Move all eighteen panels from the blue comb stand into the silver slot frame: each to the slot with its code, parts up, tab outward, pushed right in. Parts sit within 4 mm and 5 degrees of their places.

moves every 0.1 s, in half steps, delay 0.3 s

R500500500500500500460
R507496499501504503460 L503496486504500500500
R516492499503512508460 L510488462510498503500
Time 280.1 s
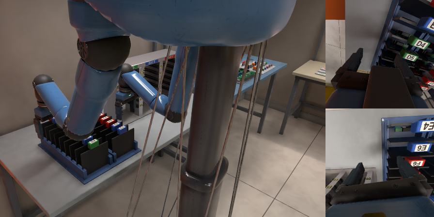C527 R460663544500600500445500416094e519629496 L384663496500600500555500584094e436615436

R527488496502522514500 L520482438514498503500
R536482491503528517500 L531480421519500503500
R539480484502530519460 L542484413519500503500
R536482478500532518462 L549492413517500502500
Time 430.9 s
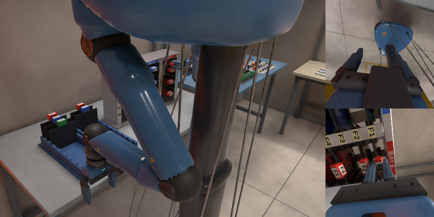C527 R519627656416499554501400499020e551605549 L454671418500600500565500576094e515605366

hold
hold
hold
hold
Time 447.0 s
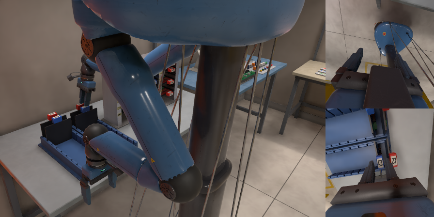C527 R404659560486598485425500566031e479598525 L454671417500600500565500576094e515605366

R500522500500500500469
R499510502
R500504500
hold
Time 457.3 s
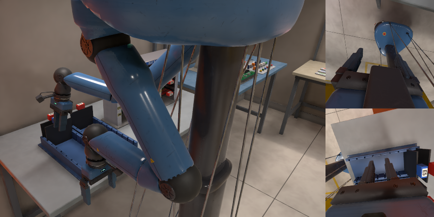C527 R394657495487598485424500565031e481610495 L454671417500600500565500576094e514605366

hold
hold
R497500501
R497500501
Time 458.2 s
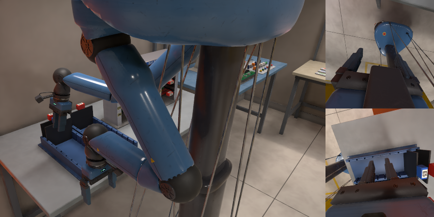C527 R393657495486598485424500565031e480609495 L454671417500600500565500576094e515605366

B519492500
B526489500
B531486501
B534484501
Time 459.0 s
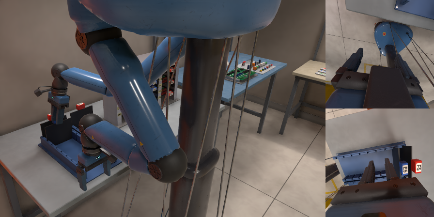C527 R385657512486598484424500565031e473609510 L446671435500600500565500576094e508605381

B524489500
B518492501
B511495500
hold
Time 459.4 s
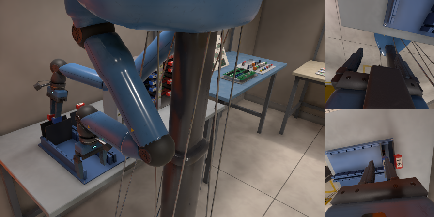C527 R378657526486598484424500565031e466609525 L439671449500600500565500576094e500605395

hold
hold
hold
hold
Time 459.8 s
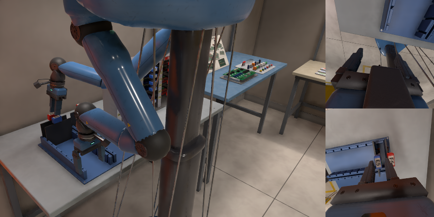C527 R377657530486598484424500565031e464609530 L437671453500600499565500576094e498605401

hold
R501532503
R504558499498502499500
R505548498
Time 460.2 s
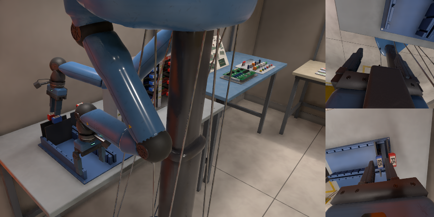C527 R377657530486598485424499565031e464609530 L438671452500600500565500576094e498605400

R503524499500500500469
R502510501
R500504500
R500502500
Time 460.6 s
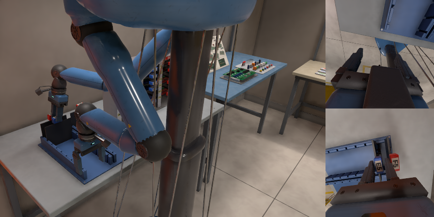C527 R377666530487598484424501566031e465610530 L438671452500600500565500576094e498605401

hold
hold
hold
hold
R500474500
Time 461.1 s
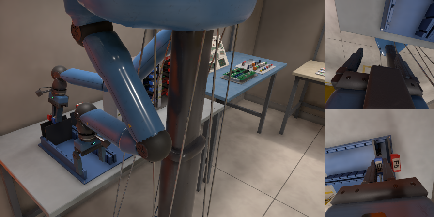C527 R378667530487598484424501565020e465610530 L438671452500600500565500576094e498605401

R500444500
R500418500
R504408501499500502500
R531434507499500508500
R565470515499500515500
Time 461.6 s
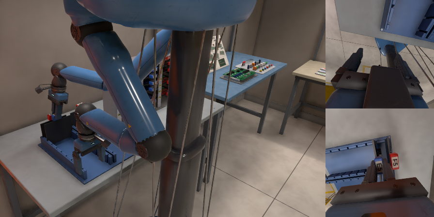C527 R378661530487598484424501565020e465610530 L438671452500600500565500576094e498605401

R587490523498500516500
R596492528499502515500
R599498531499504510500
R599502533499504508500
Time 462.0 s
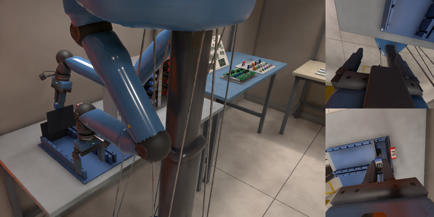C527 R384648531480597484425496566020e472615530 L437671452500600500565500576094e498605401

R599504533502504507500
R597504533502506505500
R599504533502508505500
R600504534503508503500
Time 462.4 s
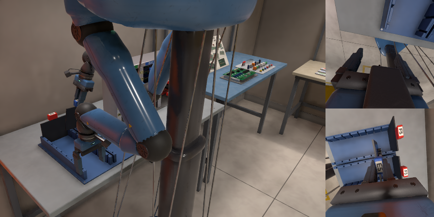C527 R406647539471594483427489567020e493625530 L438671452500600500565500576094e498605401

R600504534504506501500
R600506534506506500500
R599508538509504499500
R598510541510502497500
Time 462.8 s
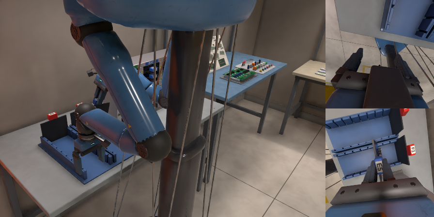C527 R427648546466593487431485571020e513629526 L438671452500600500565500576094e498605401

R592514550510500497500
R587518559512498496500
R579520569512494496500
R573522575510492495500
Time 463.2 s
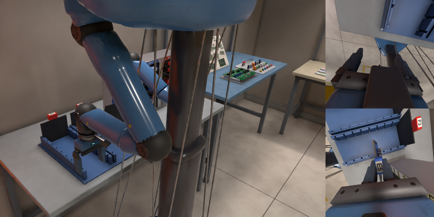C527 R446649554465594492433481572020e528629518 L438671452500600500565500576094e498605401

R569524580509492499500
R566522581508490503500
R570518578506492506500
R574516573505494508500
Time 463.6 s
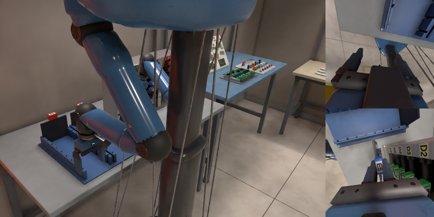C527 R467654569468595499430477568020e530628511 L438671452500600500565500576094e498605401

R578512566508496513500
R585508560510496520500
R588506551513498524500
R590504541516500527500
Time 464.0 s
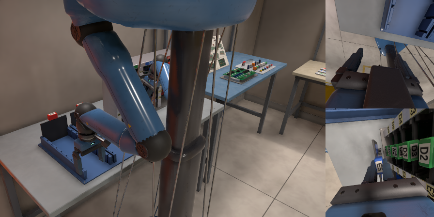C527 R482658586463593501427471562020e524629513 L438671452500600500565500576094e498605401

R583500530520502528500
R575498523522502527500
R563498514523502525500
R552500508523502525500
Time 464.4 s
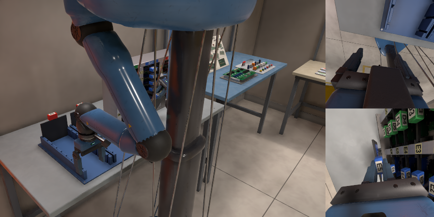C527 R500660598446584507434452557020e520629516 L438671452500600500565500576094e498605401

R543500505525504526500
R537500503525504524500
R527500501525502524500
R521502501527502525500
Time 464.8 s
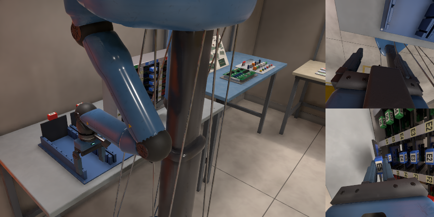C527 R515659601430568521447430548020e518629519 L438671452500600500565500576094e498605401

R514506503527504525500
R506510502528504523500
R497514503525502524500
R489516502525500526500
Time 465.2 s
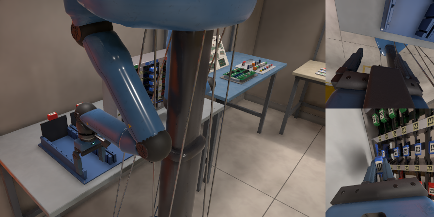C527 R521660602419548535463413533020e518629520 L438671452500600500565500576094e498605401

R482520504525502526500
R477526505523504525500
R476524502518504521500
R479520499514504515500
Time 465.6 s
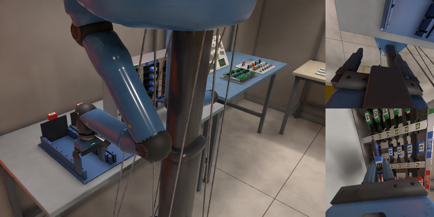C527 R521663602413523543482403515020e519629521 L438671452500600500565500576094e498605401

R486514497507502509500
R492506499504500506500
hold
hold
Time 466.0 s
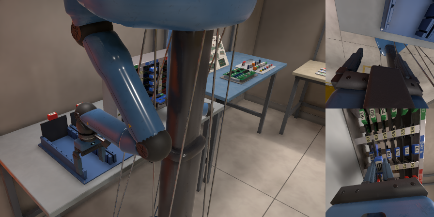C527 R516668603412502548498400501020e520630522 L438671452500600500565500576094e498605401

hold
hold
hold
R501498498
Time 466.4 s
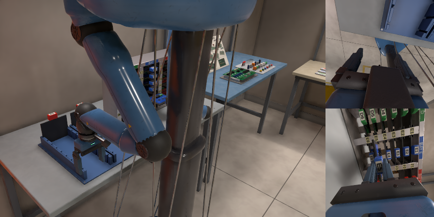C527 R515669603412499548501400499020e521630523 L438671452500600500565500576094e498605401

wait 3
R488498510
R470498523501502503500
R452498540
R435498555
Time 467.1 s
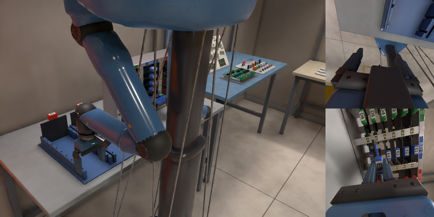C527 R515669603412499548501400499020e520630523 L438671452500600500565500576094e498605401

R428498565
R428498565
R441498553
R457498538
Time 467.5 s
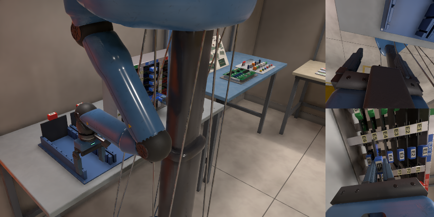C527 R502669613413499548501400499020e521630523 L438671452500600500565500576094e498605401

R473498522
R487498512500500500515
R497498503500500500511
hold
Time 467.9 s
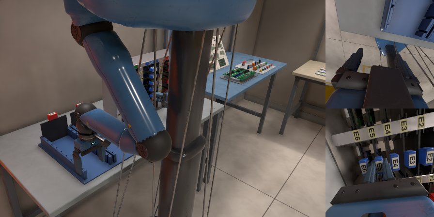C527 R490669624413498549502400499020e522629528 L438671452500600500565500576094e498605401

hold
hold
hold
hold
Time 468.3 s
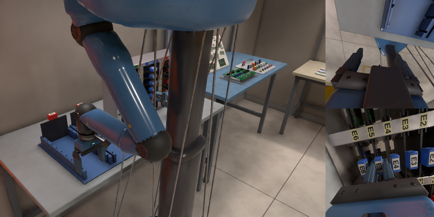C527 R489669624413499549501400499029e523629529 L438671452500600500565500576094e498605401

hold
hold
hold
R525500479
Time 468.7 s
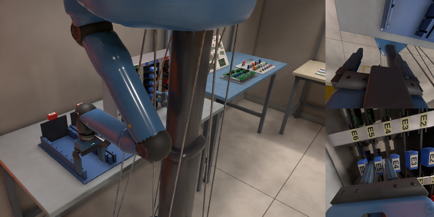C527 R489669624413498549501400499031e523629529 L438671452500600500565500576094e498605401

R543494458498498499500
R527460448492486499500
R503424446484474498500
R485408448479472494500
R472406454476472489500
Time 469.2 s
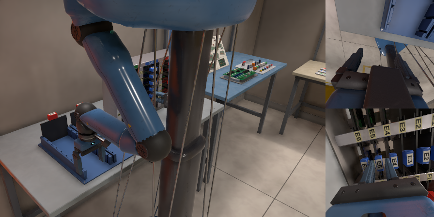C527 R493669621413499548501400500031e522629526 L438671452500600500565500576094e498605401

R464406459477474487500
R459406462479476488500
R452408463481478487500
R447410464484480486500
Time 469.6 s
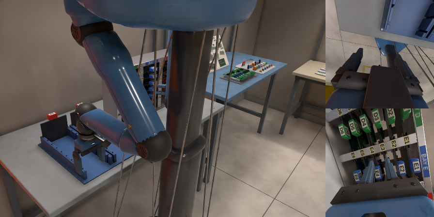C527 R492650609405510530495401515031e519629518 L438671452500600500565500576094e498605401

R443414463484482486500
R440416461484482486500
R436420460484484486500
R431428462484486486500
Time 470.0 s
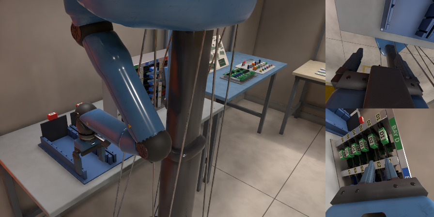C527 R482630601404524512480406527031e519629517 L438671452500600500565500576094e498605401

R424434464482488485500
R416440468480490484500
R406452477481492482500
R401466486479494482500
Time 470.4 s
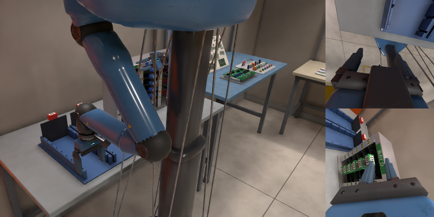C527 R468613592407536498465413536031e521630523 L438671452500600500565500576094e498605401

R396482494480496480500
R393496502482500479500
R393508502485502476500
R395520496488504474500
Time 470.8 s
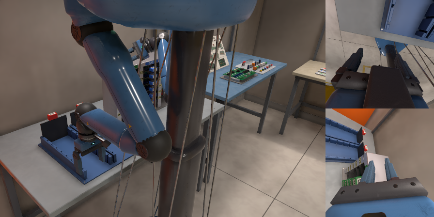C527 R448603586413548486452425546031e516628538 L438671452500600500565500576094e498605400

R400534489491504471500
R405544481494506470500
R415554471499506468500
R424566462504506465500
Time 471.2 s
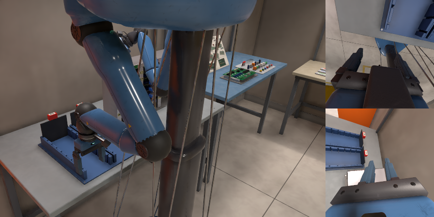C527 R428604586422560481441439553031e503624550 L438671452500600500565500576094e498605400

R438576454504508465500
R450582450504508465500
R461590454505506463500
R472598460502506465500
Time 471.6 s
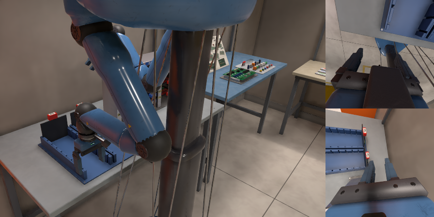C527 R406617580440578482429459558031e489620550 L438671452500600500565500576094e498605400

R481604470498508465500
R490602481495508466500
R496584488496506471500
R500562494497504480500
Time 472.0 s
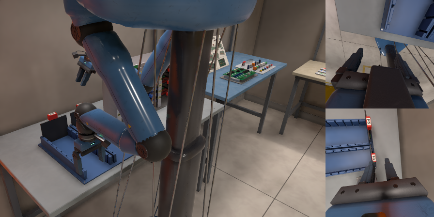C527 R398634571460591487424475560031e482618544 L438671452500600500565500576094e498605400

R503538497496504488500
R503518497498502493500
R501506498
R501502498
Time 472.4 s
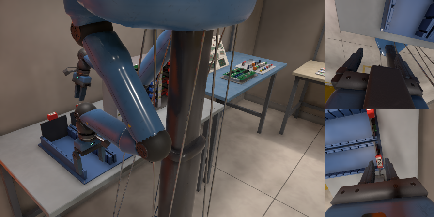C527 R396656567484598485424497565031e477615543 L438671452500600500565500576094e498605401

R500500500
hold
hold
hold
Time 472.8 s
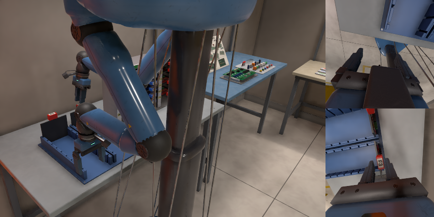C527 R396659566487598485424500565031e476615543 L438671452500600500565500576094e498605401

R500522500
R503544499
R503540499
R500524500500502500469
R500510500
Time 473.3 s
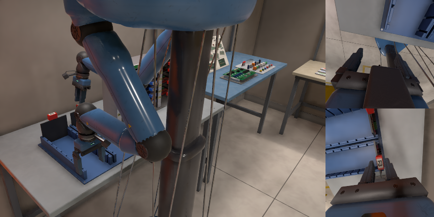C527 R396661567486598485424500565031e476615543 L438671452500600500565500576094e498605401

R500504500
hold
hold
hold
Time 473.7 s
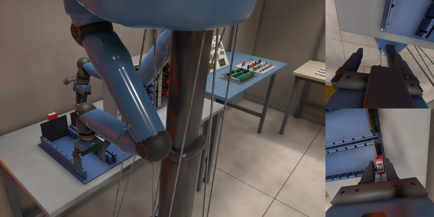C527 R396667566487598485425500566031e477616543 L438671452500600500565500576094e498605401

hold
hold
R500472500
R500442500
R500416500
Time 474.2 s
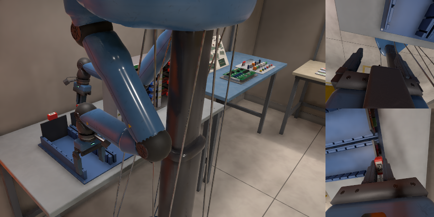C527 R396667566487598485425500566020e477616543 L438671452500600500565500576094e498605401

R504408495499500502500
R525442477505500508500
R551482459511500517500
R573496450510500519500
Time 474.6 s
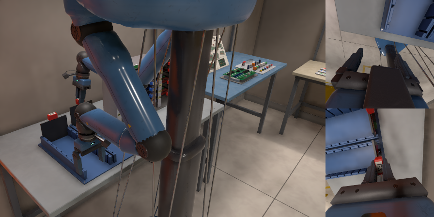C527 R396656566486598485425500566020e476615543 L438671452500600500565500576094e498605401

R586490450508502520500
R592488457505502517500
R593488465499500515500
R596488475496500511500
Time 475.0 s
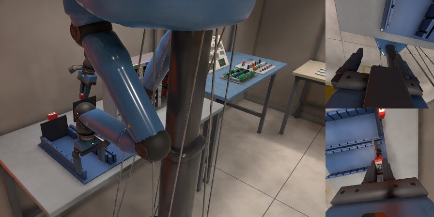C527 R406648559476597491426488566020e488623537 L437671452500600500565500576094e498605401

R599490480497500509500
R601494490495498509500
R602500500494498506500
R598510518494500504500
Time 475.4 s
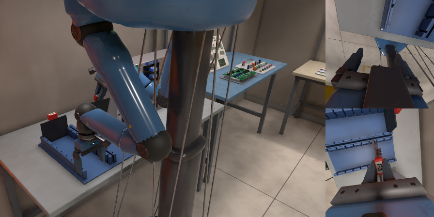C527 R424646552465593492428478566020e512629527 L438671452500600500565500576094e498605401

R591520537
R579530558
R568538571503500499500
R563538578505500498500
